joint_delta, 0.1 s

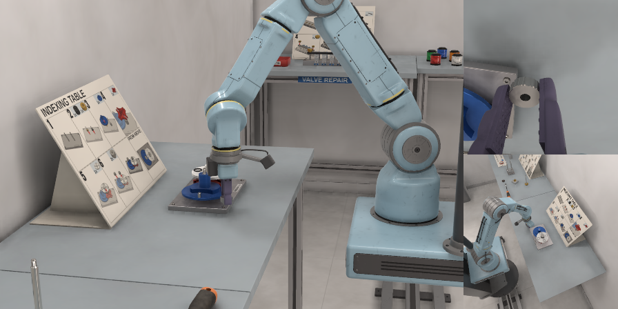R joints -15 27 12 119 -20 40 2, 449 182 847, 0 0 -100, -38 92 0, 27. Torso joints 431. Base. Camera 82 1655 1387, 23 -93 -28, -97 -23 -2

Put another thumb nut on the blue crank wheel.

R582495568484448539259492 B500500500
